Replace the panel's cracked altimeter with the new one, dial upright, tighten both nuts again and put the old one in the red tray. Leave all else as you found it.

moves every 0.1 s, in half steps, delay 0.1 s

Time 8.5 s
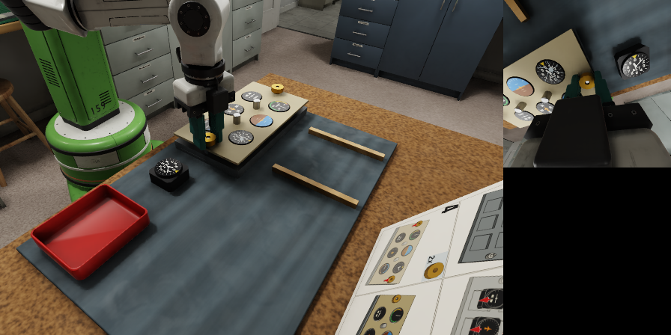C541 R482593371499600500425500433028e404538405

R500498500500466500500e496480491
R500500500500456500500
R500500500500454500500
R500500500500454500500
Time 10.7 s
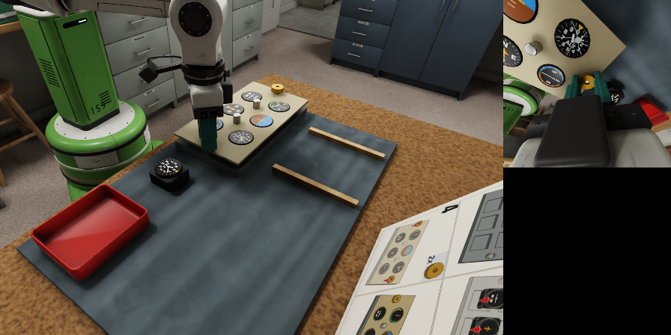C541 R482593371500600500526500403028e402526400

R500500502500464500500
R500500502500462500500e501482492
R500500502500462500500
R500500502500464500500
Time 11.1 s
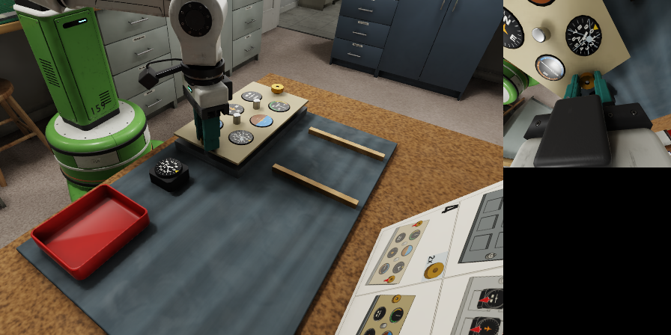C541 R482593371500600500550500413028e402523399

R500500502500464500500
R500500502500462500500
R500500502500462500500
R500500502500464500500
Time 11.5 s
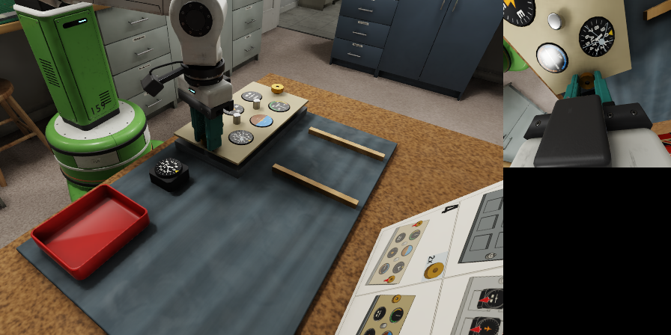C541 R482592370500600499572500430028e402521398

R500500502500464500500
R500500502500462500500
R500500502500462500500e501482494
R500500502500464500500
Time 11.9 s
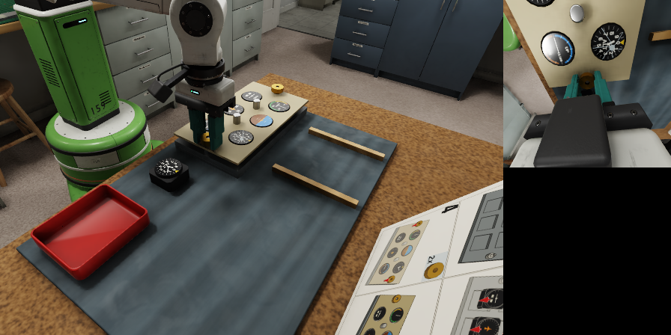C541 R482592370500600499588500453028e402518397

R500500502500464500500
R500500502500462500500
R500500502500462500500
R500500502500464500500
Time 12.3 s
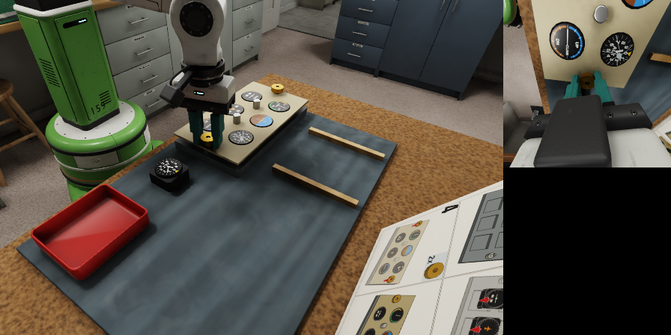C541 R483592370500600499598500479028e402515396

R500500502500464500500
R500500502500462500500
R498500502500462500500
R498500502500464500500
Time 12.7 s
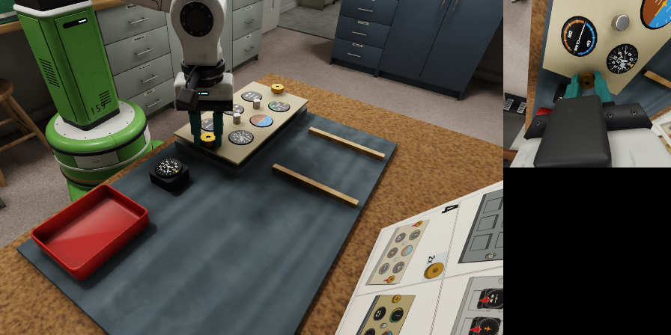C541 R483592370500600499600500507028e402513395

R497500504500464500500
R497500504500462500500e501484496
R497500504500462500500
R497500504500462500500
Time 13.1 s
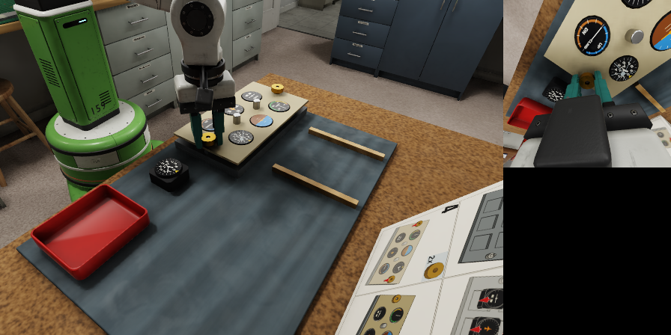C541 R483592370501600499594500534028e403511394

R497500504500464500500
R497500504500464500500
R497500504500470500500
R498500502500480500500
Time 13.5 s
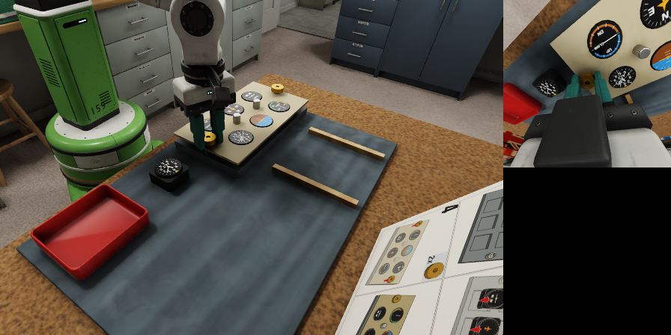C541 R483592370501600499581500558028e403508394

R498500502502490502500
hold
R498500502500500500500
hold
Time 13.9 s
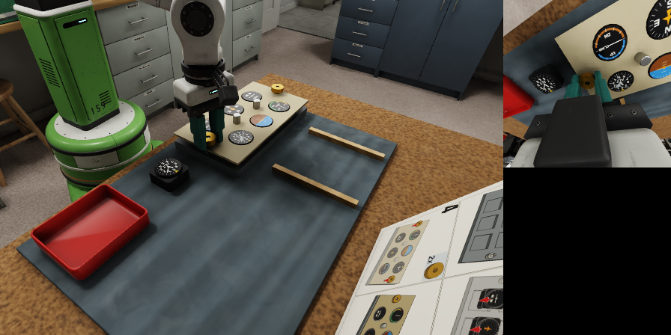C541 R483592370501600499575500566028e403508393

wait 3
R498500502500502500505
hold
hold
R500500500
hold
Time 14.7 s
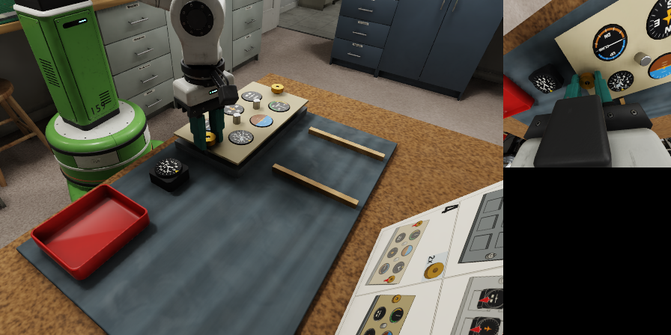C541 R483592370501600499575500566028e403508394

hold
hold
hold
R500500500500500500516
hold
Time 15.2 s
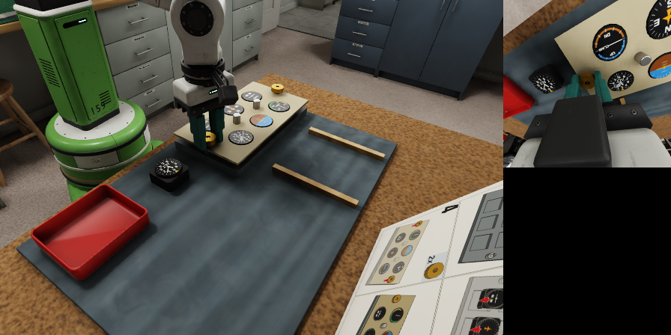C541 R483592370501600499575500566033e403508394

hold
hold
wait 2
R500498500500524500500
R500498500500568500500
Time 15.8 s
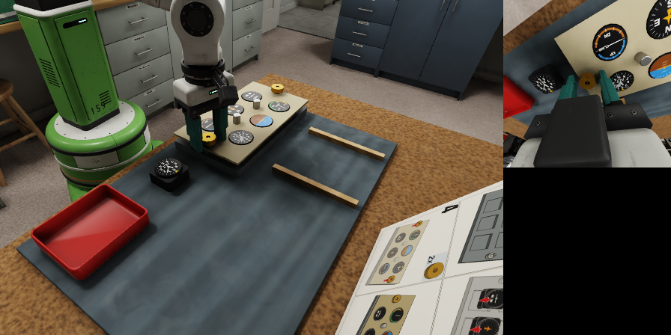C541 R483593370501600499575500566044e403508394

R500500500500598500500
R500500502500608500500
R500500502500610500500
R498500500500610500500
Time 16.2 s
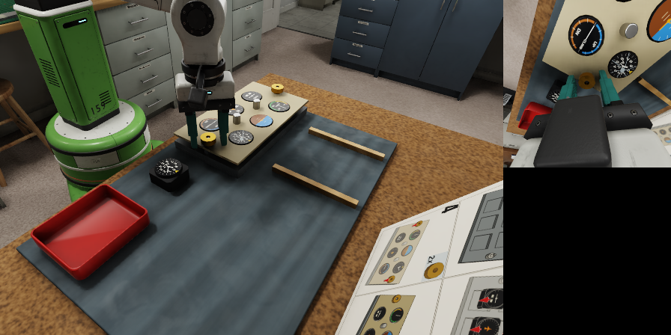C541 R483592370500600499600500509044e402514395

R498500498500610500500
R500498500500610500500
R502500502500610500500
R500500500500610500500
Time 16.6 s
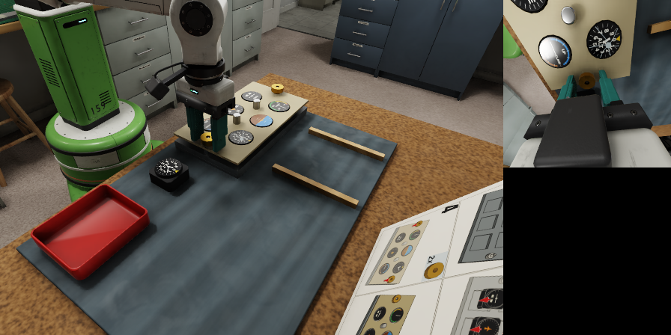C541 R482592370500600499575500434044e402522398

R500500500500610500500
R500500500500608500500
R500500502500608500500
R500500500500610500500
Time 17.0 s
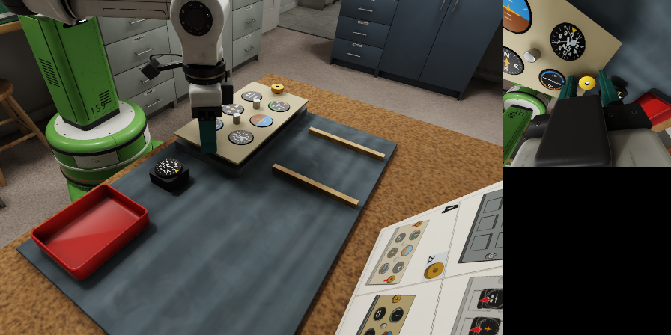C541 R482592371499600500503500400044e403532402

R500500500500610500500
R500500500500600500500
R500500500500560500500
R500500500500520500500
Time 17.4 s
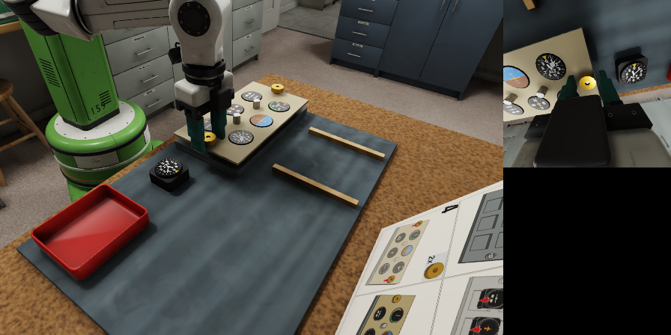C541 R482592371499600500431500427044e406542407

hold
hold
hold
R500498502500500500496
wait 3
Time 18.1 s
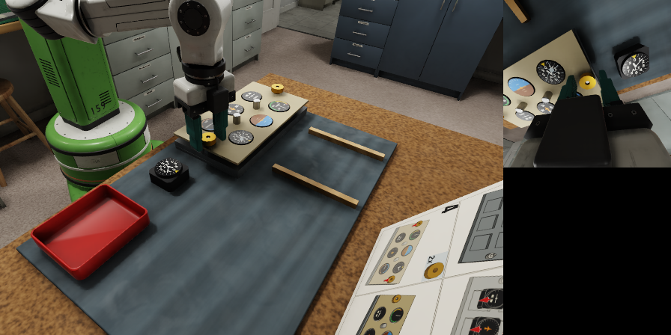C541 R482592371499600500425500434044e406543408

R500500500500500500496
hold
R500500500500500500496
hold
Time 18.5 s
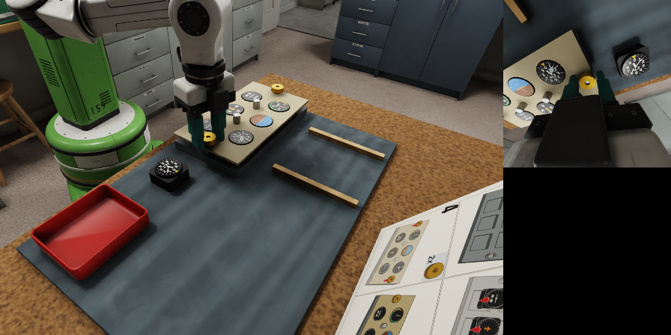C541 R482592371499600500425500434036e406543408

R500500500500500500496
hold
R500498500500500500496
hold
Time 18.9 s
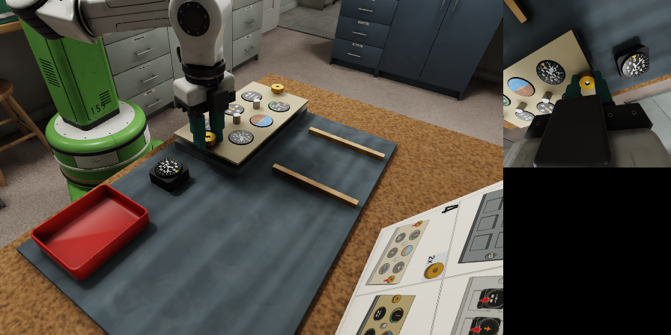C541 R482592371499600500425500434029e406543408

R500498500500500500496
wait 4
R500498500500496500500
R500498500500480500500
R500498500500466500500
R500498500500460500500
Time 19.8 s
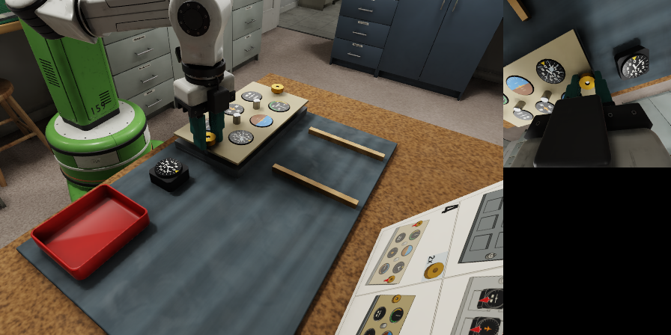C541 R482592371499600500429500430029e406543408

R500498500500458500500
R500498500500458500500
R500498500500458500500
R500498500500458500500
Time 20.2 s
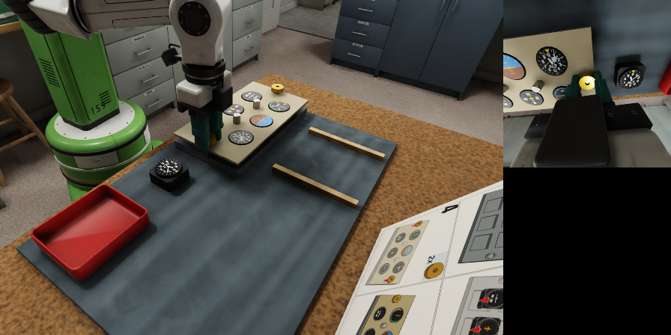C541 R482592371499600500454500411029e405540406

R500498500500460500500
R500498500500460500500
R500498500500458500500
R500498500500458500500
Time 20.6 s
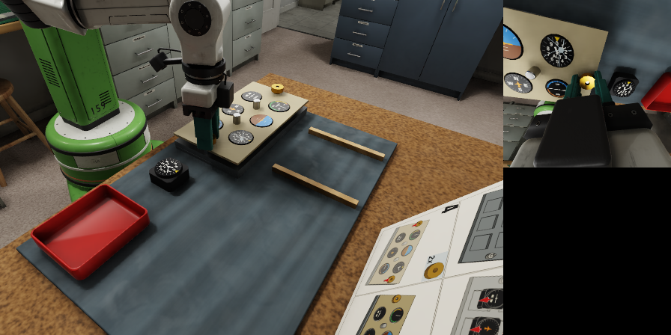C541 R482592371499600500483500402029e404537404

R500498500500460500500
R498498500500460500500
R498498500500470500500
R500498500500486500500
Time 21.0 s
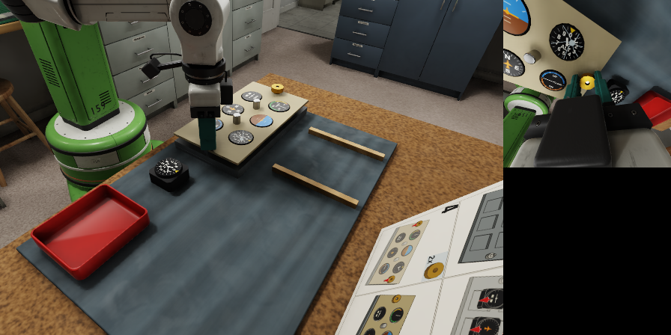C541 R482592371499600500513500401029e403534403

hold
hold
R498498500500490500500
R498498500500450500500
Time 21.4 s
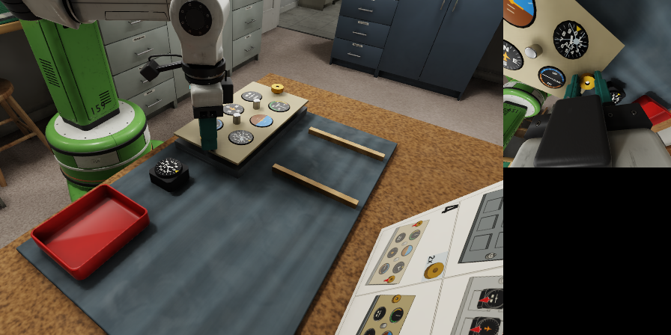C541 R482592371499600500520500402029e403533403

R498498500500412500500
R500498500500394500500
R500498500500390500500
R500498500498390500500
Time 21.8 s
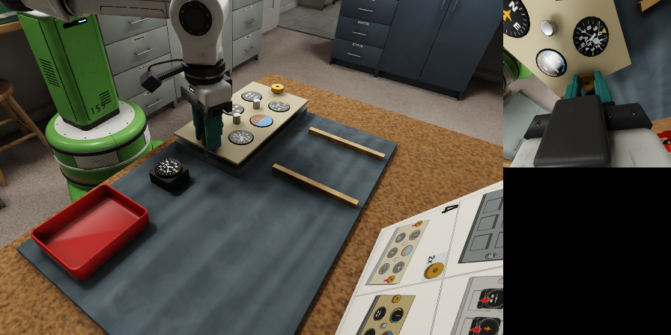C541 R482592371500600499567500426029e402528400

R500498500498390500500
R502498500500390500500
R502498500500390500500
R502498500498390500500
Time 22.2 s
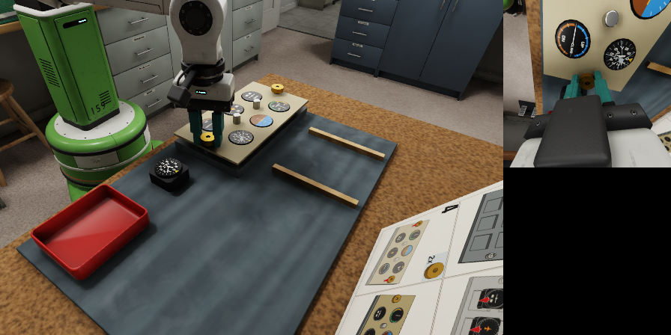C541 R483592371500600499600500499029e402521398

R500498500498390500500
R500498500500390500500
R500498500500400500500
R502498500500440500500
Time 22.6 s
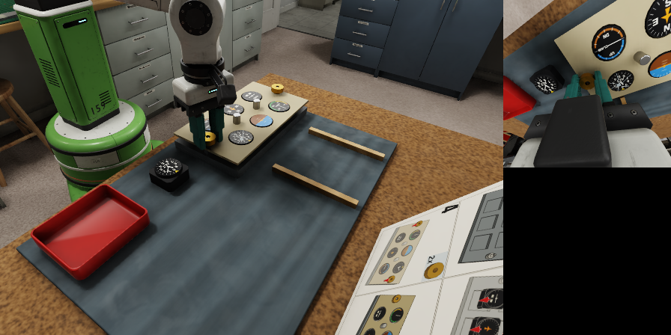C541 R483592371501600499570500572029e402514395

hold
hold
R500498500500500500500
hold
R500496500
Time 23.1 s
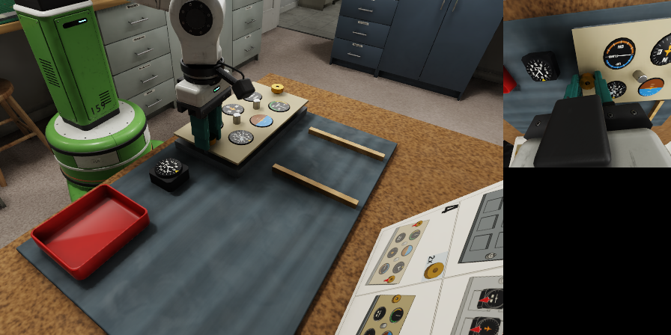C541 R483592371501600500548500588029e402512395

hold
hold
R500500500500500500516
hold
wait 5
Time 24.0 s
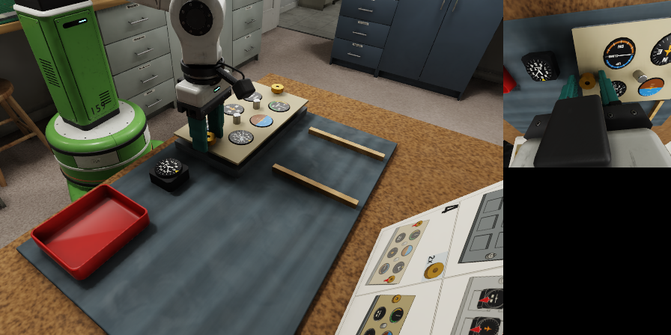C541 R483592371501600500548500588045e402512395

hold
hold
R500498500500524500500
R500498500500568500500
R500500502500598500500
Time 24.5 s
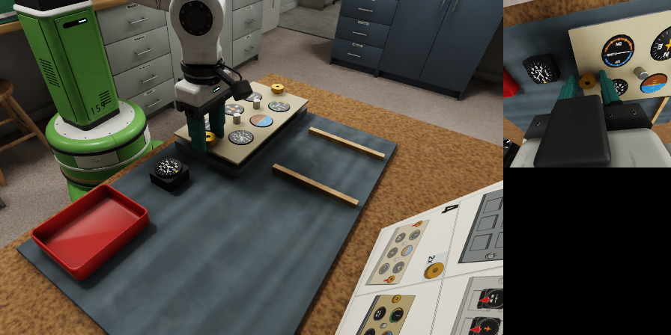C541 R483592371501600500559500581045e402512395

R500500502500608500500
R500500500500610500500
R500498498500610500500
R500500500500610500500
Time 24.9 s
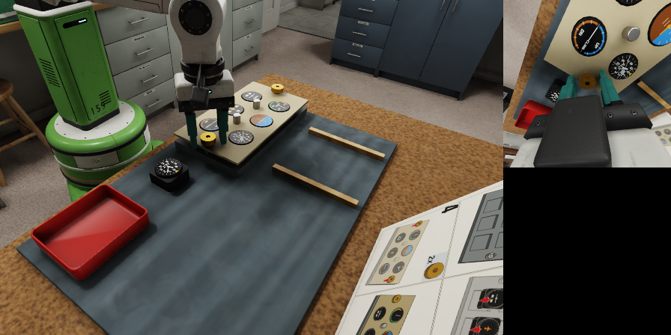C541 R483592371501600499599500514045e401520397

R500500500500610500500
R500500500500610500500
R498500500500610500500
R498500500500610500500
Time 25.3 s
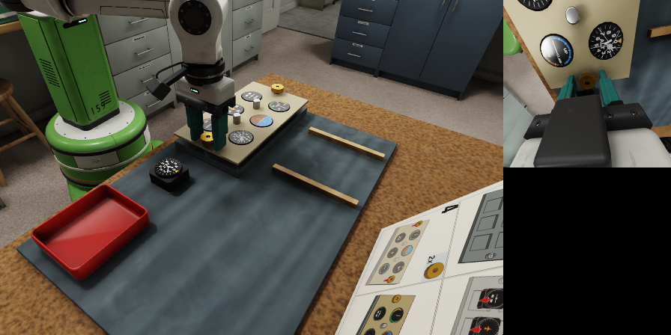C541 R482592371500600499578499437045e402529401

R500498500500608500500
R502498500500608500500
R502500502500610500500
R500500502500610500500
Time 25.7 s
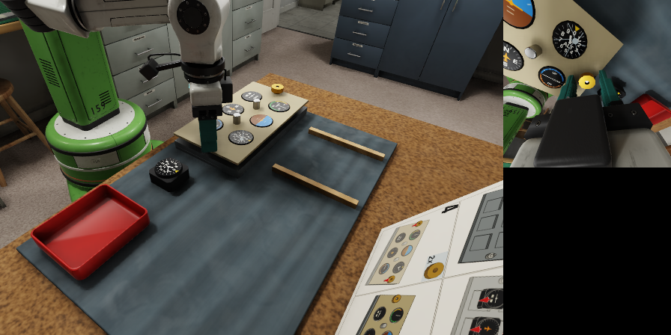C541 R482592371500600499508499400045e404539406

R500500500500600500500
R500500498500560500500
R500500500500520500500
hold
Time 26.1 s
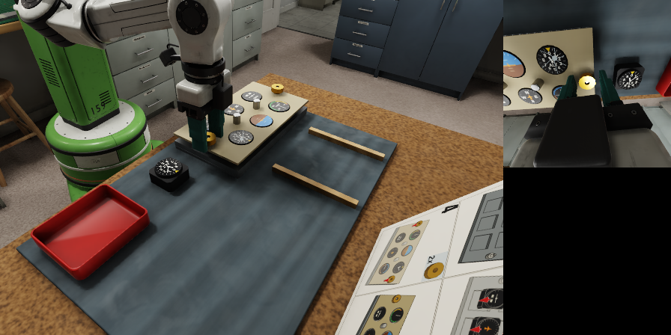C541 R482592371500600500452499412045e408548411

hold
hold
R500500500500500500496
hold
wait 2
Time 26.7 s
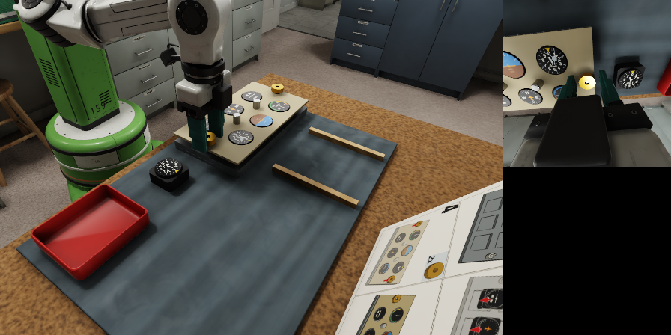C541 R482592371500600500452499412045e408548411

R500500500500500500496
hold
R500498500500500500496
hold
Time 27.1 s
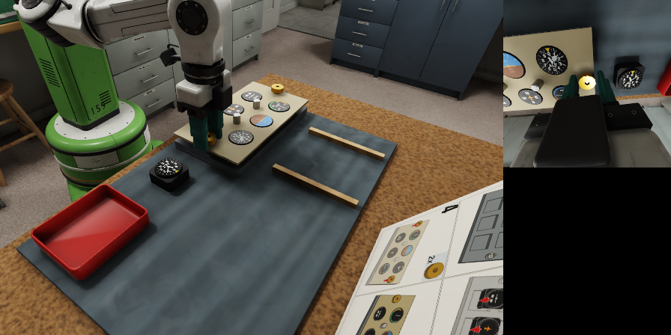C541 R482592371500600500452499412036e408548411

R500498500500500500496
hold
R500500500500500500496
hold
